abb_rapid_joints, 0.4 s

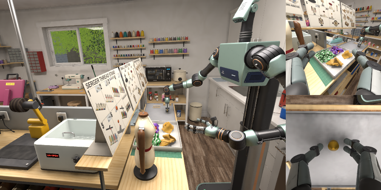R joints 19 36 47 35 -73 -111, 445 -562 33, 0 0 -100, 6 100 0, 53, tips 0 -35 146, 12 34 146, -12 34 147. L joints -33 32 109 136 -43 -25, 393 190 259, 64 -77 -1, -77 -64 0, 99, tips 0 59 146, 12 -58 147, -12 -58 147. Torso joints 931. Base. Camera 659 1005 692, 3 -96 -29, -100 -2 -4
T_ROB_R: MoveAbsJ [18.9,35.5,46.8,35.2,-73.1,-111.3], vmax, fine, tool0;
T_ROB_R: g_MoveTo 52.6;
T_ROB_R: Set_thumb [0.0,-35.3,145.5];
T_ROB_R: Set_index [11.5,34.4,146.5];
T_ROB_R: Set_middle [-11.5,34.4,146.8];
T_ROB_L: MoveAbsJ [-32.6,32.3,108.5,136.4,-42.8,-24.8], vmax, fine, tool0;
T_ROB_L: g_MoveTo 99.3;
T_ROB_L: Set_thumb [0.0,58.6,145.6];
T_ROB_L: Set_index [11.5,-57.7,146.9];
T_ROB_L: Set_middle [-11.5,-57.8,146.7];
Set_torso [931.0];
Set_base [0.0,0.0,0.0];

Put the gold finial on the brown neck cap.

T_ROB_R: MoveAbsJ [18.8,35.5,46.9,35.0,-72.9,-111.2], vmax, fine, tool0;
T_ROB_R: g_MoveTo 40.7;
T_ROB_R: Set_thumb [0.0,-30.0,144.9];
T_ROB_R: Set_index [11.5,30.8,145.9];
T_ROB_R: Set_middle [-11.5,29.8,146.2];
T_ROB_L: Set_thumb [0.0,58.2,145.5];
T_ROB_L: Set_index [11.5,-57.2,146.8];
T_ROB_L: Set_middle [-11.5,-57.2,146.5];
Set_base [0.0,0.1,0.0];
